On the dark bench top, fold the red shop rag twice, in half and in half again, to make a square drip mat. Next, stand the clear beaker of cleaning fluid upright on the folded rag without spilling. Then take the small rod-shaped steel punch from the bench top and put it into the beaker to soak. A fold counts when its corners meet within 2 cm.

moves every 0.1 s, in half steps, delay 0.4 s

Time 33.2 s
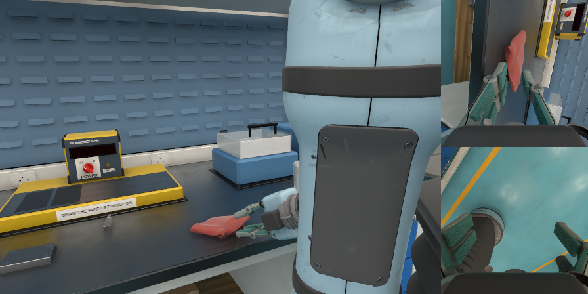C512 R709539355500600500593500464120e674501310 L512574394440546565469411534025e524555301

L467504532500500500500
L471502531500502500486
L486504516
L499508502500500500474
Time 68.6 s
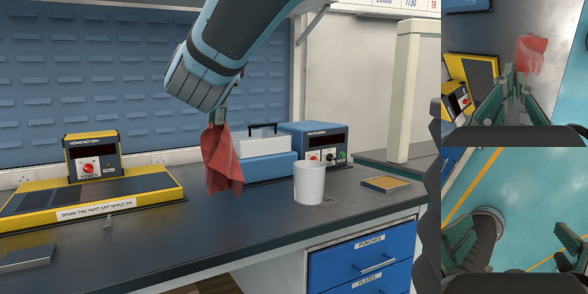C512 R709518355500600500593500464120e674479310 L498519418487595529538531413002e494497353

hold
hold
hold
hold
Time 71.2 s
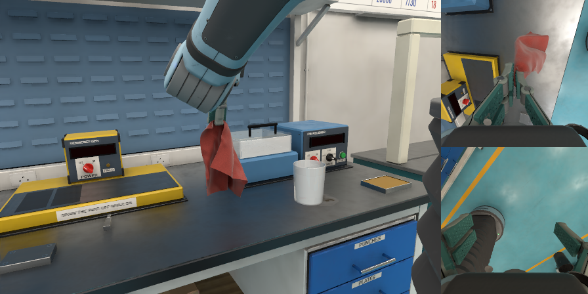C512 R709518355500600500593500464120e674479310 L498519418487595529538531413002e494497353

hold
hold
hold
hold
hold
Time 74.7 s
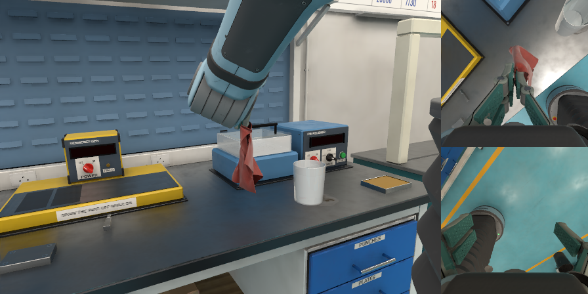C512 R709518354500600500593500464120e674479310 L514521422494592539593520468002e503503352

L528502505502464491500
L526504505501464489500
L526506503501466489500
L523508502500466492500
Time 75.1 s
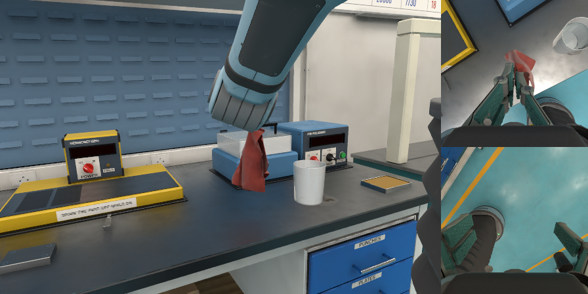C512 R709518354500600500593500464120e674479310 L520522423491591540599513493002e510505354

L516512500497466490500
L500520494493474490500
L481528484489484489500
L463534479487492489500
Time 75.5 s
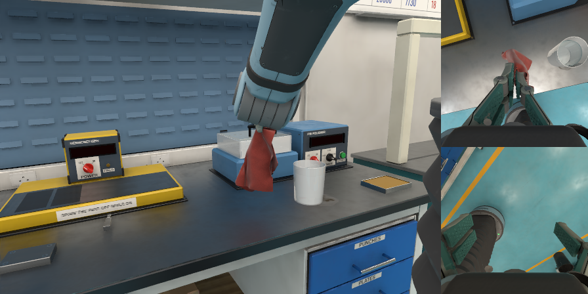C512 R709518354500600500593500464120e674479310 L526523424488592537598505520002e518505355

L452534476485498490500
L447534473487500489500
L447532473489500491500
L449532473491502490500
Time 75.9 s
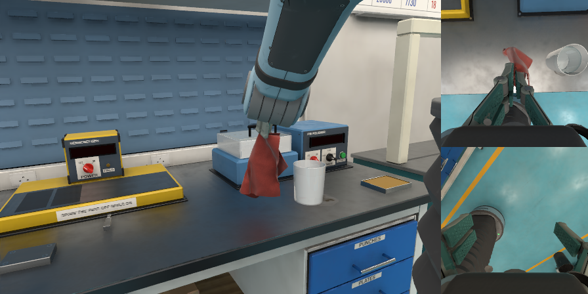C512 R710518354500600500593500464120e674479310 L526528423487595530592500539002e520504356

L449534475491502490500
L450536477491500490500
L452538476493500490500
L454540477495502489500
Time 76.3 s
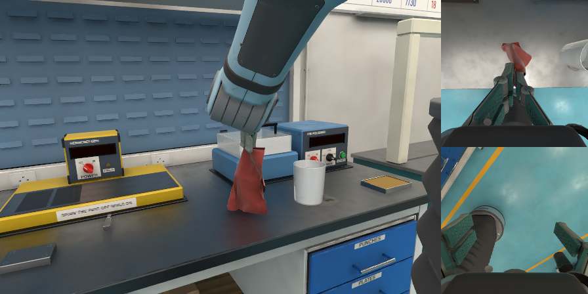C512 R709518354500600500593500464120e674479310 L515536417494598521592497540002e507505352

L457540479497502488500
L473522487498500492500
hold
hold
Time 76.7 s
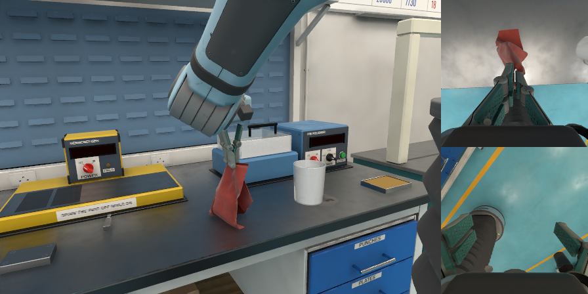C512 R709518354500600500593500464120e674479310 L505544412502599514592492539002e494504347

L502500499
hold
L500500500
hold
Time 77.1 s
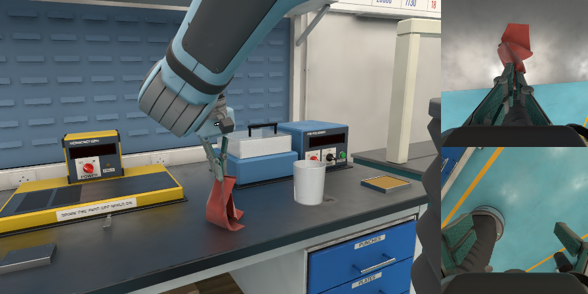C512 R709518354500600500593500464120e674479310 L499549409508599512591488539002e488503343

hold
hold
hold
hold
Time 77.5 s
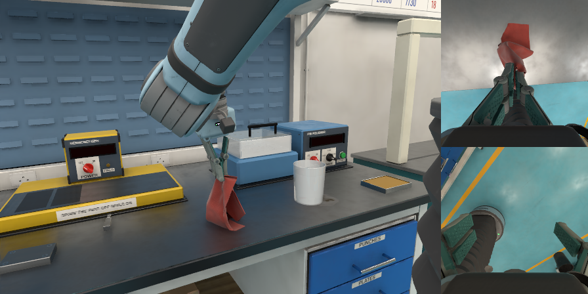C512 R709518354500600500593500464120e674479310 L499549409508599512591488539002e488503343

hold
hold
hold
hold
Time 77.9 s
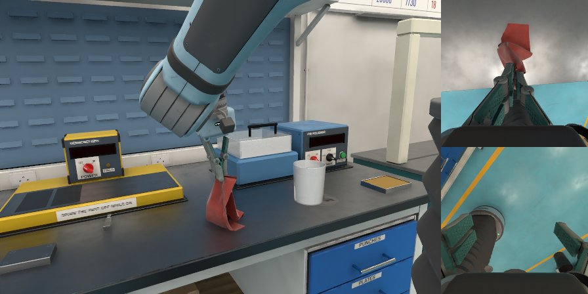C512 R709518354500600500593500464120e674479310 L499549409508599512591488539002e488503343

hold
hold
hold
hold
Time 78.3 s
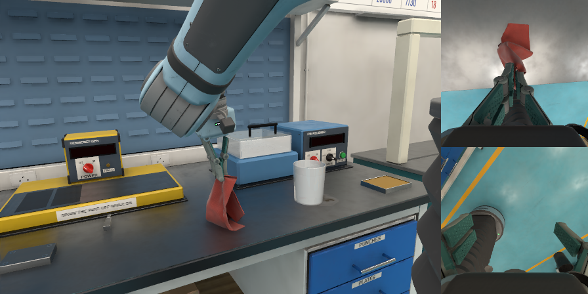C512 R709518354500600500593500464120e674479310 L499549409508599512591488539002e488503343

hold
L498502499
L481518491498500494500
L464536483497500490500
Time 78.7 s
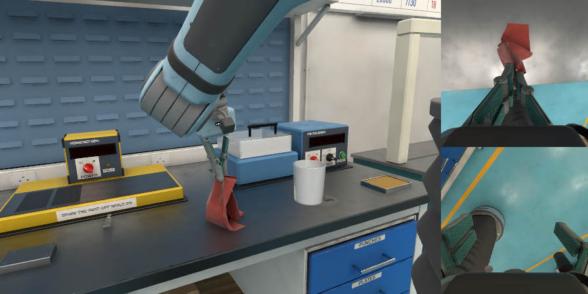C512 R709518354500600500593500464120e674479310 L499549409508599512591488539002e488503343

L455544479499500488500
L455546479499500488500
L455544481499500490500
L455542481500500492500
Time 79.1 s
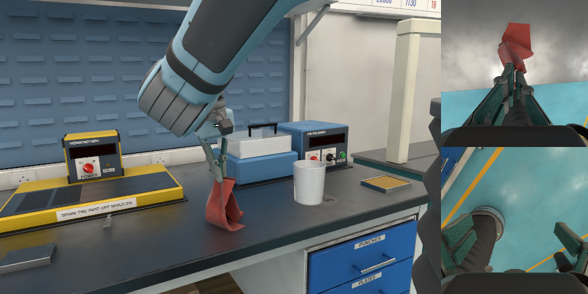C512 R709518354500600500593500464120e674479310 L497551408509599511591487539002e487503342

L455542481502500491500
L455542481502498491500
L453542480502498493500
L457538481503500497500
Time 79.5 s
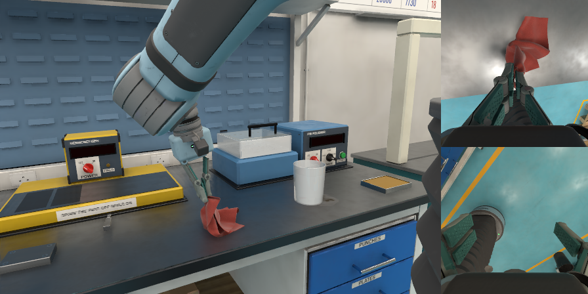C512 R709518354500600500593500464120e674479310 L488561404519598510590479539002e481502339

L474524489504500499500
L491508496
hold
hold
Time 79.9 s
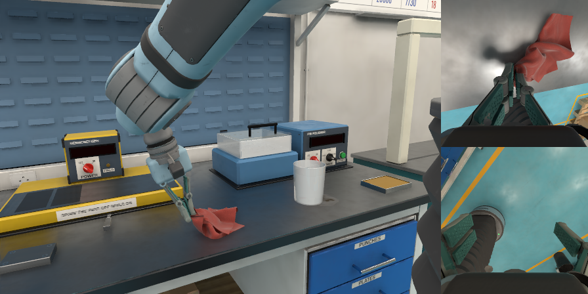C512 R709518354500600500593500464120e674479310 L478571400527596511588471539002e480501338

hold
hold
L491506484497500505500
L483512469493500512500
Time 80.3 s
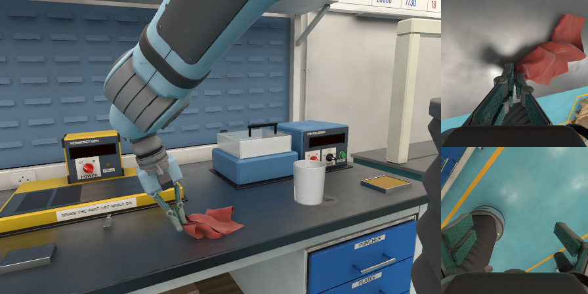C512 R709518354500600500593500464120e674479310 L474574398527596512587470538002e480501338

L480514464492500517500
L480514464491500519500
L481514468489500522500
L482514472489500522514
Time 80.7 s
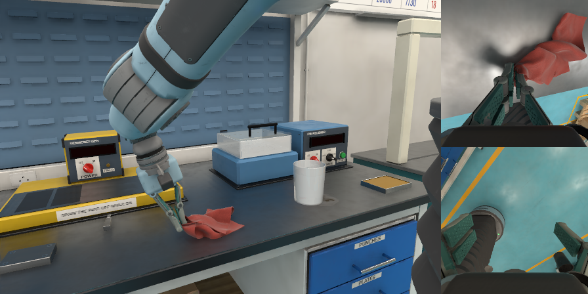C512 R709518355500600500593500464120e674479310 L474574397525596511588473539002e479501336

L486510481494500514500
L487504489
L485502492
L483502490
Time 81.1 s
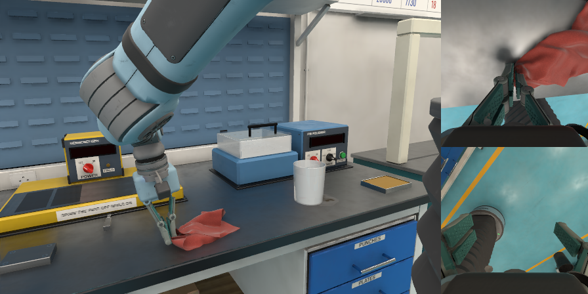C512 R709518354500600500593500464120e674479310 L469577390511599505591488540002e476503331

L479502491
L476498490
L481482493
L488464495500500500504
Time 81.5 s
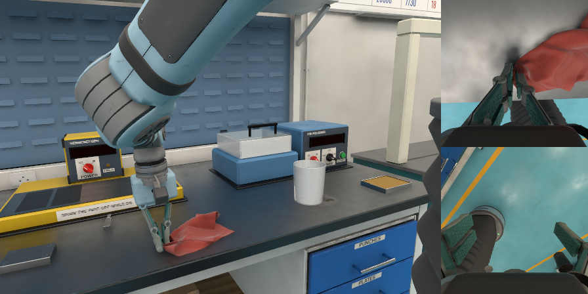C512 R709518354500600500593500464120e674479310 L466579387504600502591495540009e475503329

L495440497
L502420499498500501503
L514412506
L527414515498500499503
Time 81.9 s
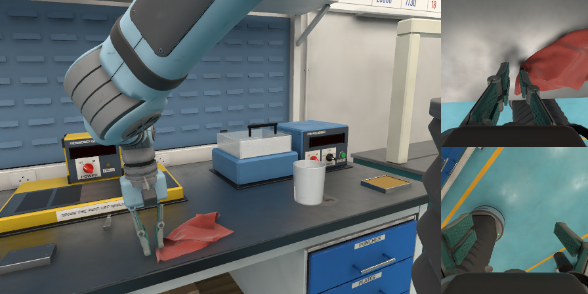C512 R709518354500600500593500464120e674479310 L462578385504600503591495540016e473501328

L540414526498500499500
L551418534498500501503
L561426541498500501500
L568440543498500501500
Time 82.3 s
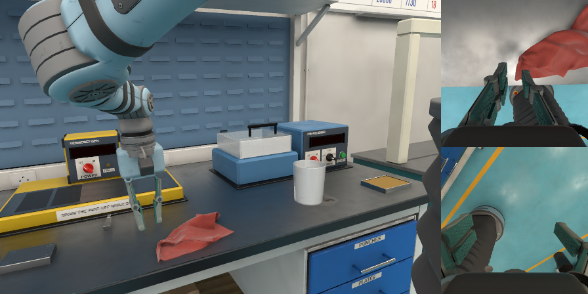C512 R709518354500600500593500464120e674479310 L462562385503600502591496540024e465489326

L566472544497500503500
L561498541
L540508524
L515504510
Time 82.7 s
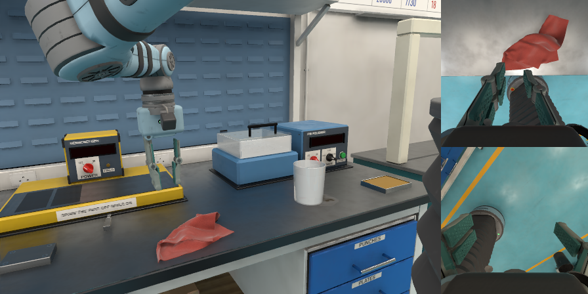C512 R709518354500600500593500464120e674479310 L473544392502600502591498540030e466486331

L502500501
hold
hold
R500510500e500510500 L500510500e501510502
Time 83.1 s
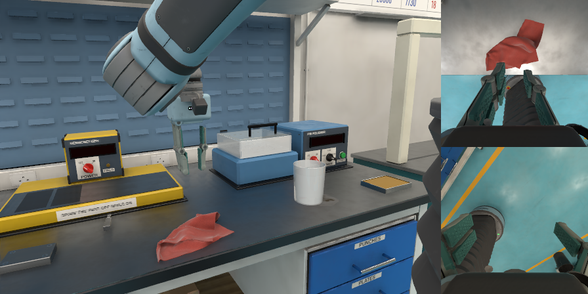C512 R709518355500600500593500464120e674479310 L484541400500600499591500540030e479496341

R501526502e500526500 L501526502e502528501
R500542500e500542500 L501542502e502542501
R500550500e499548498 L500550500e502548499
R500550500e499546498 L500548500e501546498
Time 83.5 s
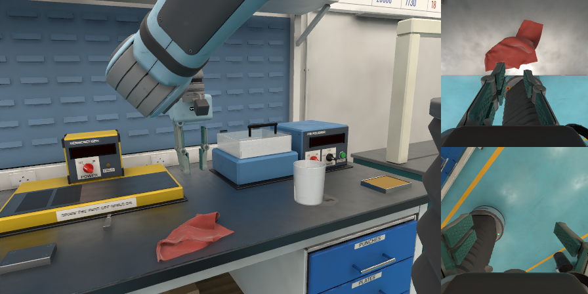C512 R709518354500600500593500464120e674479310 L485541400500600500591500540030e479496341

R500544500e500544500 L499544498e502544499
R500536500e500540500 L499538498e500542500
R499528498e501536502 L500528500e499538502
L500508500
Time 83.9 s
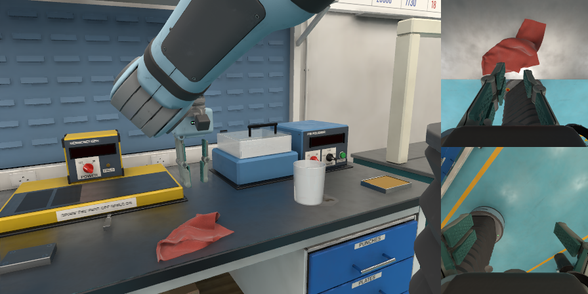C512 R709526355500600500593500464120e674487310 L485550400500600500591500540030e480504341

hold
hold
hold
R500502500
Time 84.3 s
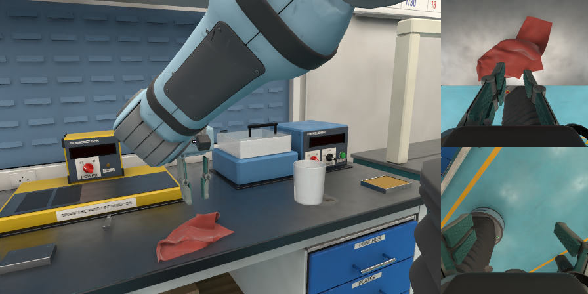C512 R709535354500600500593500464120e674496310 L485558400500600500591500540030e480513341

L502504499500504500497
L508518500501514502500
L515534500499524502500
L516540500499528502500
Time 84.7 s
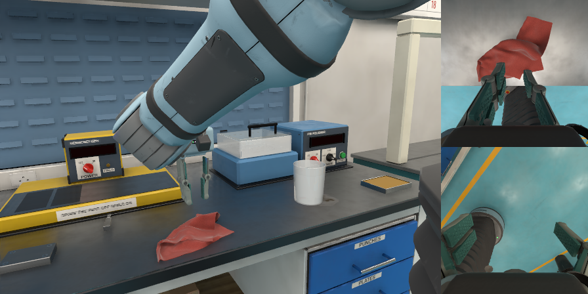C512 R709535354500600500593500464120e674497310 L485558400500600500591500540030e479513341

L518538497501528502500
L518538497501528502500
L516538498501528502500
L516538498501528502500
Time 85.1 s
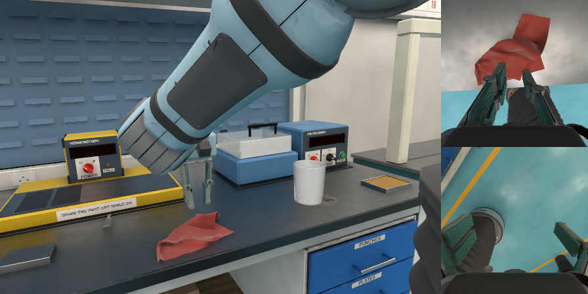C512 R709535354500600500593500464120e674497310 L486562400500600500595501531027e481516341

L516538500501526502500
L510532499501516502500
L504526499
L499518498
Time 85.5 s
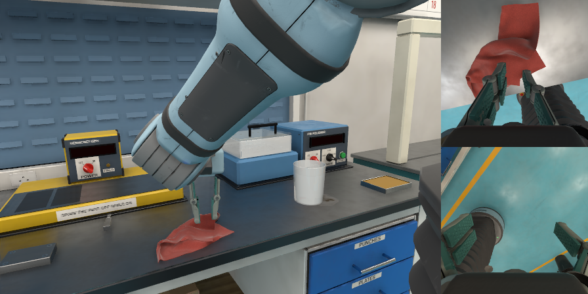C512 R709535354500600500593500464120e674497310 L490571400498600500599502510027e485521340

L498512501
L500508500
L500504500500500500491
hold
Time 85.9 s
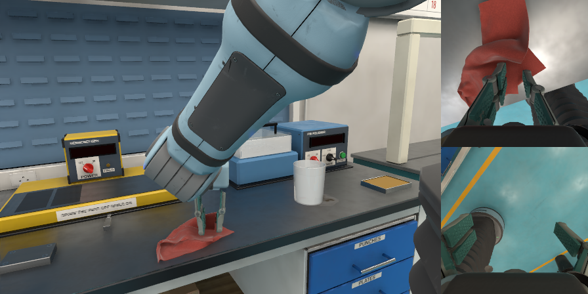C512 R709535355500600500593500464120e674497310 L492578399497600500600503497027e488524340

L496500501500500500490
L494502500500500500495
L492502500500500500492
L492502500
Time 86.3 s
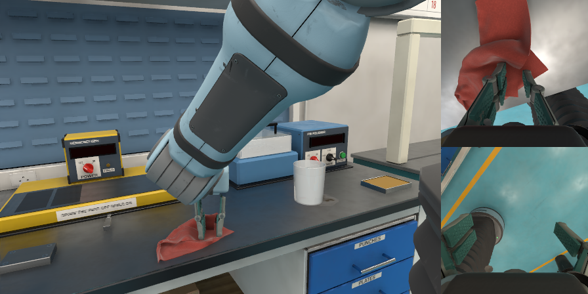C512 R709535354500600500593500464120e674497310 L492580399497600500600503497026e489525340

L492502500500500500495
L492502500
L494502500
hold
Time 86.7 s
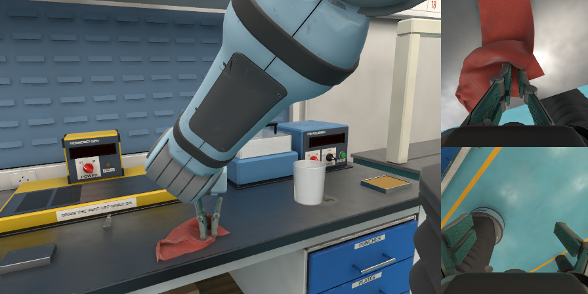C512 R709535354500600500593500464120e674497310 L491580400497600500600503497006e489524340

L498500499
hold
hold
L498498501
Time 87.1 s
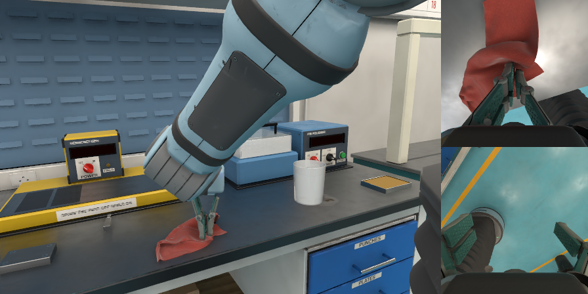C512 R709535354500600500593500464120e674497310 L489580400497600500600503497002e488524340

L496480501501502502500
L493460504502508501500
L486450508503518503500
L482448509502524506500
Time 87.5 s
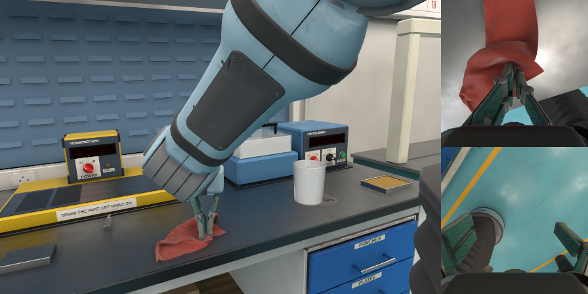C512 R709535354500600500593500464120e674497310 L489580400497600500600503497002e488524340

L489468505502516506500
L497490503
hold
L500500500
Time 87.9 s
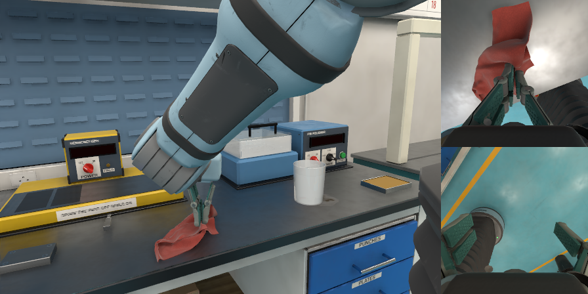C512 R709535354500600500593500464120e674497310 L487571401495600502599506488002e485521340

L498500499499500498500
L492500500497498490500
L488502501495498483500
L485502504496496478500
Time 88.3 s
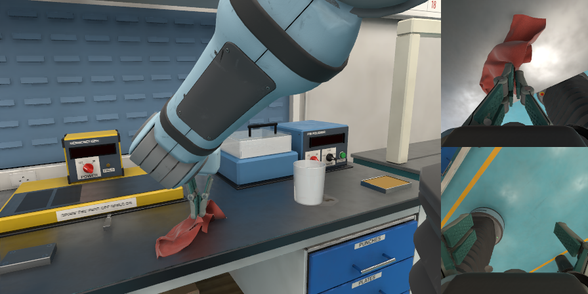C512 R709535354500600500593500464120e674497310 L486569401493600503598508484002e484520340

L480504503495496476500
L476514505495498474500
L470522504497500476500
L474526503
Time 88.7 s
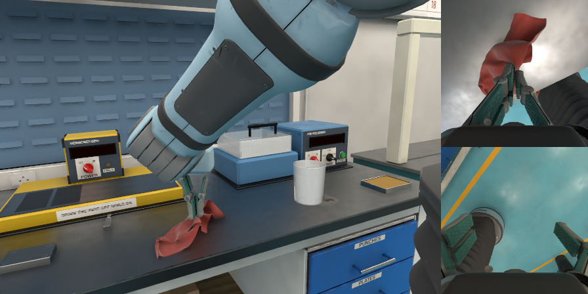C512 R709535354500600500593500464120e674497310 L484569402502600500599498485002e483518341

L480528503502500506500
L488526503503500520500
L494524502505500526500
L498520501505500526500
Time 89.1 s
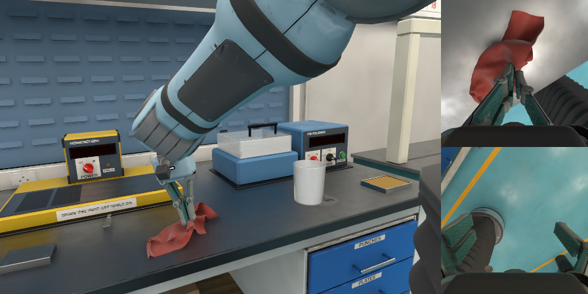C512 R709535354500600500593500464120e674497310 L479573402522598497597478487002e484512346

L500514500503500520500
L502508499501500512500
hold
hold
